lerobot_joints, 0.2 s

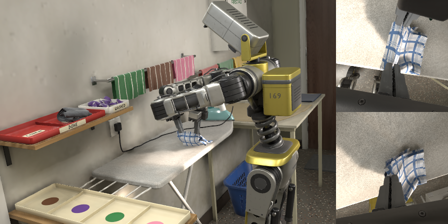R joints 80 12 -88 72 87 -100 -119, 461 -57 971, -20 -14 -97, 0 -99 14, 2. L joints 75 11 -89 108 61 -87 99, 370 -58 973, 24 -13 -96, 1 -99 14, 2. Torso joints 488. Base. Camera -519 1483 1513, 55 -80 -24, -84 -54 -10
{"right_j1.pos": 80.2, "right_j2.pos": 12.3, "right_j3.pos": -88.2, "right_j4.pos": 71.8, "right_j5.pos": 87.2, "right_j6.pos": -99.5, "right_j7.pos": -119.4, "right_grip.pos": 2, "left_j1.pos": 75.1, "left_j2.pos": 10.7, "left_j3.pos": -89.3, "left_j4.pos": 108.1, "left_j5.pos": 60.8, "left_j6.pos": -86.6, "left_j7.pos": 98.6, "left_grip.pos": 2, "t1.pos": 488.4, "forward.pos": 0.0, "left.pos": 0.0, "turn_left.pos": 0.0}

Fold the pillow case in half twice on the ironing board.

{"right_j1.pos": 79.1, "right_j2.pos": 8.2, "right_j3.pos": -89.4, "right_j4.pos": 67.3, "right_j5.pos": 85.8, "right_j6.pos": -99.0, "right_j7.pos": -119.5, "right_grip.pos": 0, "left_j1.pos": 73.1, "left_j2.pos": 14.8, "left_j3.pos": -90.1, "left_j4.pos": 110.3, "left_j5.pos": 58.6, "left_j6.pos": -83.8, "left_j7.pos": 97.7, "left_grip.pos": 0, "t1.pos": 488.5, "forward.pos": 0.1, "left.pos": 0.0, "turn_left.pos": 0.0}
